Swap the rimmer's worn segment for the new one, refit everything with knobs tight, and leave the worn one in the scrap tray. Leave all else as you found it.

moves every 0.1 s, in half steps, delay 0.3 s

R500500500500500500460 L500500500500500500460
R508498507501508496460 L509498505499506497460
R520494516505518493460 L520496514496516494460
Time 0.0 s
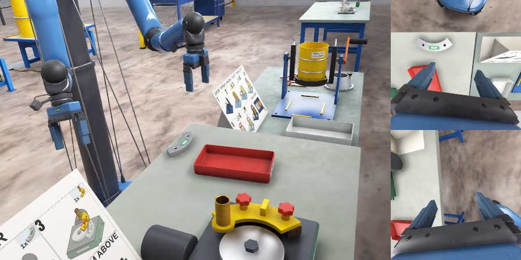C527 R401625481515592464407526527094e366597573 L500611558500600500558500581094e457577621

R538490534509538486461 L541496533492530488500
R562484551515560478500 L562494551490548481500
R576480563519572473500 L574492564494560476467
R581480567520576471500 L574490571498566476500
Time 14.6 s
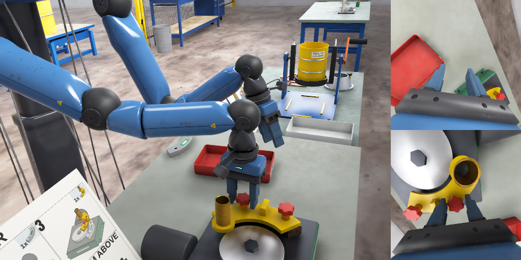C527 R525636417500600500418500558044e446573429 L554625468530595486533477408050e474610505

R498500499500614500500
R500500500500614500500
R500498500500614500500
R500498500500614500500
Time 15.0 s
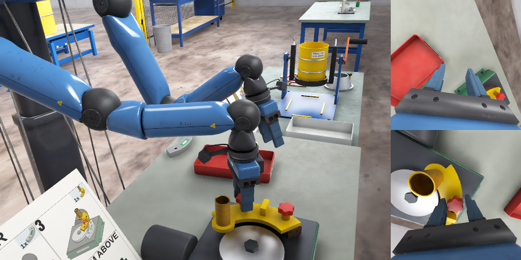C527 R525637417500600500481500598044e446573429 L554625468530595486533477408050e474610505

R500500500500614500500
R500500500500614500500
R500498500500614500500
R500498500500614500500
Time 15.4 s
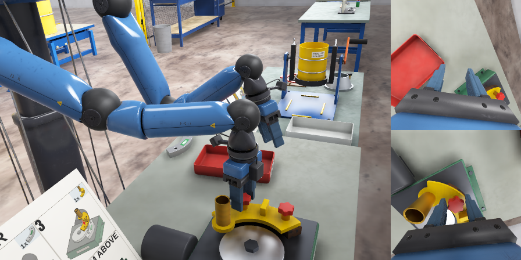C527 R525637417500600500571500570044e446573429 L554625468530595486533477408050e474610505

R500500500500614500500
R500500500500614500500
R500500500500614500500
R499500502500614500500
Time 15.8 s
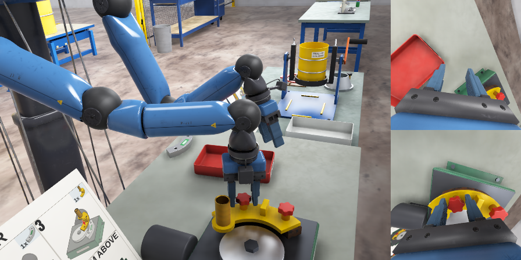C527 R525637417500600500600500491044e446573429 L554625468530595486533477408050e474610505

R499500502500614500500
R498500499498606499478
R498498499498564499500
R499498502500522500500
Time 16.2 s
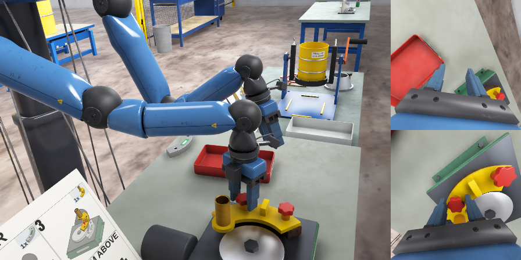C527 R525637417500600500557500418044e446572429 L554625468530595486533477408050e474610505

hold
hold
hold
R499500502500492500500
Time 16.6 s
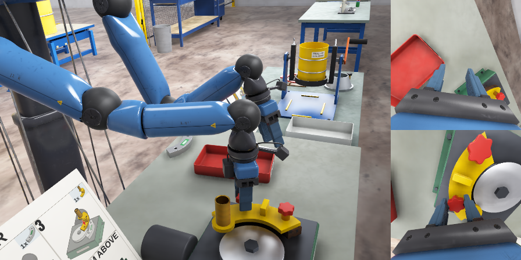C527 R525637417500600500509500400033e446573429 L554625468530595486533477408050e474610505

R499500502500452500500
R499500502500408500500
R499498502502388501500
R499498502502384501500
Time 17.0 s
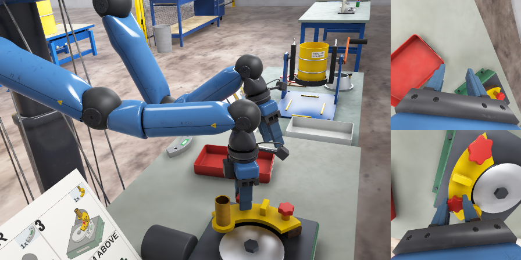C527 R525637417500600500512500401032e446573429 L554625468530595486533477408050e474610505

R499498502502384501500
R499498502502386501500
R499498502502386501500
R499498502502386501500
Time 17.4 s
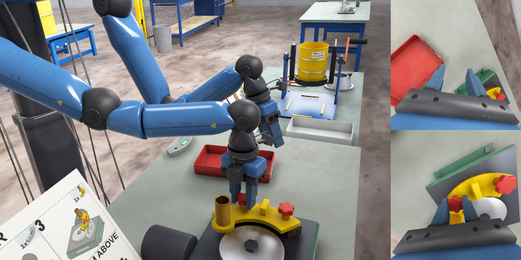C527 R525637417500600500584500446032e446573429 L554625468530595486533477408050e473610505

R499498502502386501500
R499498502500386500500
R499498502499386502500
R499498502499386502500
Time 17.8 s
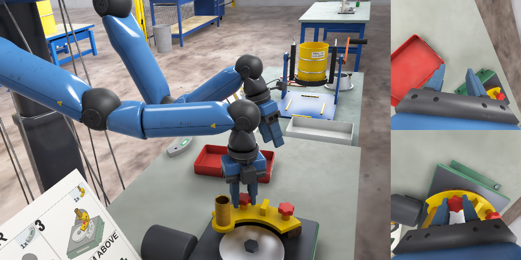C527 R525637417500600500596500530032e446573429 L554625468530595486533477408050e474610505

R499498502499386502500
R499498502499386502500
R499498502499386502500
R499498502499386502500
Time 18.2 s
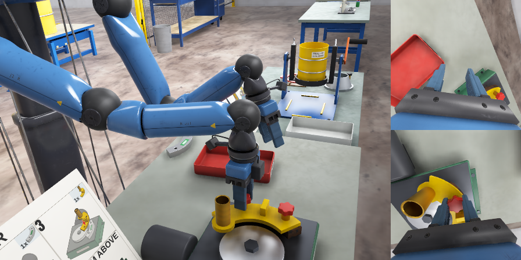C527 R525636417500600500539500592032e446573429 L554625468530595486533477408050e474610505

R499498502500386500500
R499498502500384500500
R499498502500384500500
R499498502500386500500
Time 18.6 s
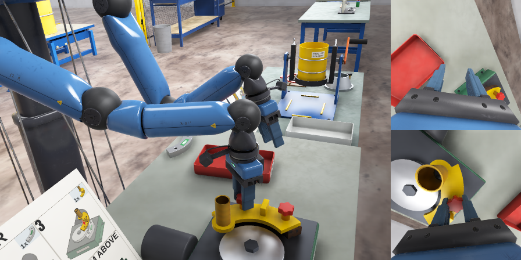C527 R525636417500600500464500593032e446573429 L554625468530595486533477408050e474610505

R499498502500386500500
R499498502500386500500
R499498502500386500500
R500498500500394500515
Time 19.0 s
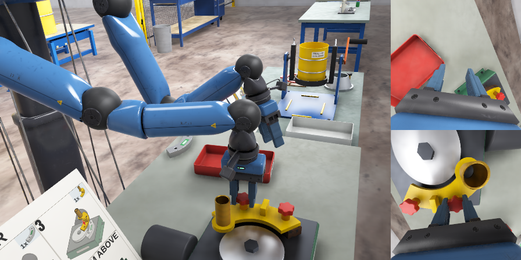C527 R525636417500600500405500532032e446573429 L554625468530595486533477408050e474610505

R500498500500434500512
R500498500500478500500
R499498502500496500500
hold
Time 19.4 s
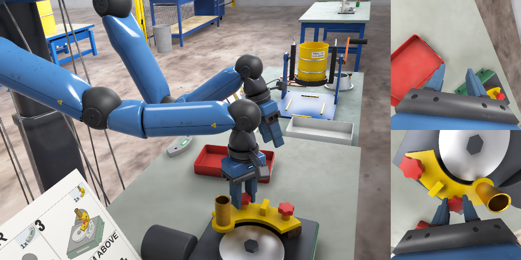C527 R525636417500600500416500445032e446572429 L554625468530595486533477408050e474610505

hold
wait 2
R501500498500550500500
R501500498500598500500
R500500500500612500500
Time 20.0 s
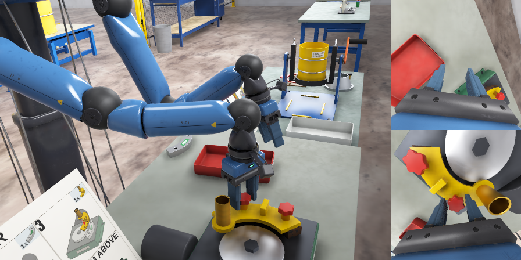C527 R525636417500600500419500442044e446573429 L554625468530595486533477408050e474610505

R497500501500614500500
R497500501500614500500
R500498500500614500500
R500498500500614500500
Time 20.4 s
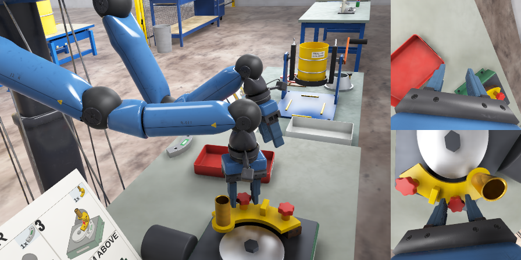C527 R525636417500600500401500485044e446572429 L554625468530595486533477408050e474610505

R500500500500614500500
R500500500499614502500
R500498500499614502500
R500498500500614500500
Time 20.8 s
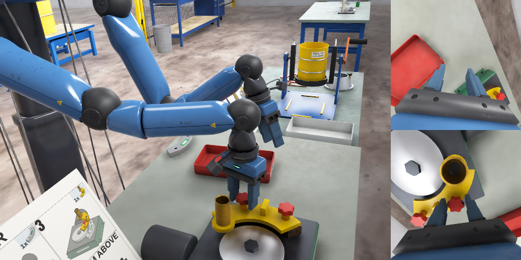C527 R525636417500600500433500574044e446573429 L554625468530595486533477408050e474610505

R498500499500614500500
R498500499500614500500
R498500499500614500500
R500500500500614500500
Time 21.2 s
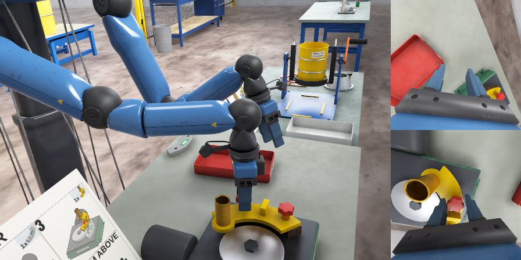C527 R525636417500600500513500599044e446572429 L554625468530595486533477408050e474610505

R500498500500614500500
R500498500500614500500
R500500500500614500500
R500500500498614499500
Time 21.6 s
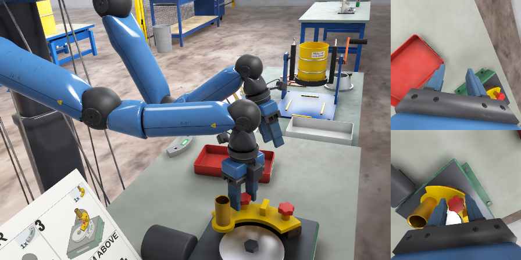C527 R525636417500600500585500553044e446572428 L554625468530595486533477408050e474610505

R500500500498614499500
R499500502500614500500
R500498500500614500500
R498498499500614500500
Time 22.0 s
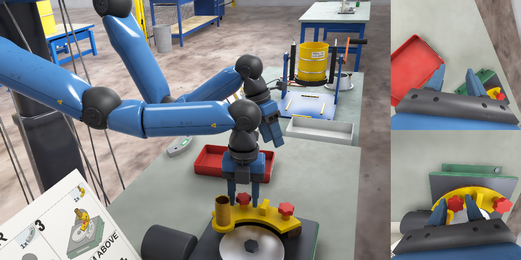C527 R525636417500600500595500469044e446573428 L554625468530595486533477408050e474610505

R498500499500606500478
R500500500500564500500
R500498500500522500500
hold
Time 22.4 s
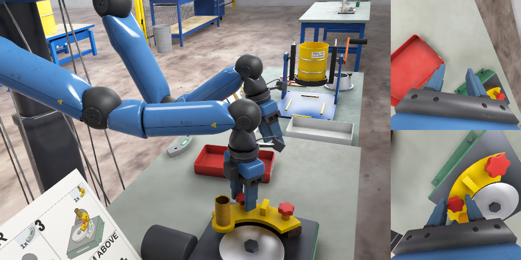C527 R525636417500600500538500407044e446573429 L554625468530595486533477408050e474610505

hold
hold
R500500500500492500500
R500500500500452500500
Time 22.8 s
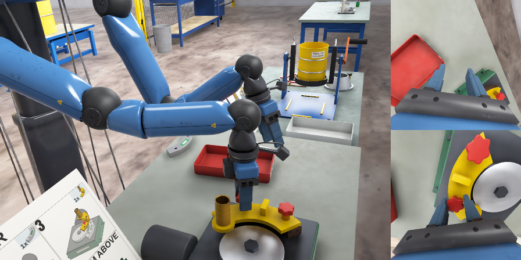C527 R525636417500600500509500400033e446573428 L554625468530595486533477408050e474610505

R500500500500408500500
R500500500500390500500
R500500500500386500500
R500500500500386500500
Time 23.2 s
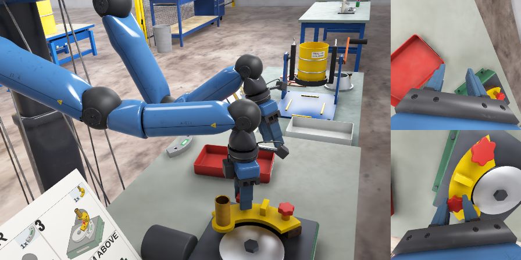C527 R525636417500600500525500403032e446572428 L554625468530595486533477408050e474610505

R500500500500386500500
R500500500500386500500
R500500500502386501500
R500500500502386501500
